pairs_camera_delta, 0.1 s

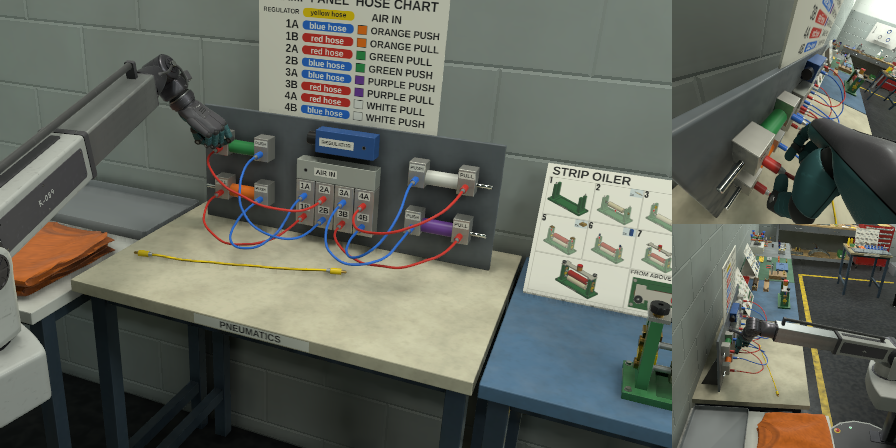R -309 -191 1755, -2 74 67, 95 23 -23, 5, tips 16 30 104, 18 65 104, 7 34 73, -8 29 67, -17 31 59. Base. Camera 719, 4 -92 -38

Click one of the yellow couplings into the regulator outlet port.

position x=-17 y=-7 z=-30 rotation rx=+1.0 ry=-8.6 rz=-3.8 grip=+1 thumb thumb_x=+0 thumb_y=-1 thumb_z=-1 index index_x=+0 index_y=+0 index_z=+0 middle middle_x=-1 middle_y=+1 middle_z=+10 ring ring_x=-1 ring_y=+0 ring_z=+5 little little_x=+0 little_y=+1 little_z=+8 | base forward=+0 left=+0 turn_left=+0.0
